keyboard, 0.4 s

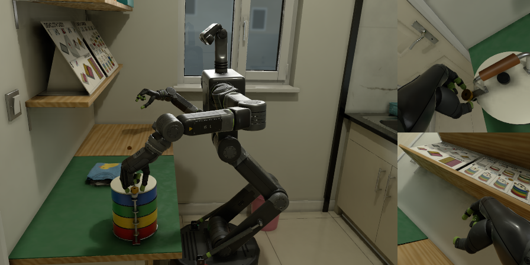R -327 461 1929, -61 57 -54, -43 -82 -38, 26, tips 15 18 124, 15 75 125, 7 43 74, -10 40 66, -22 39 59. L -184 495 948, -1 100 1, 95 1 32, 17, tips 15 -24 125, 15 -69 126, 7 -44 74, -10 -41 66, -21 -39 60. Base. Camera 700, 1 31 95, 100 -3 0

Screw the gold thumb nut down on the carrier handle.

L> q2 x1
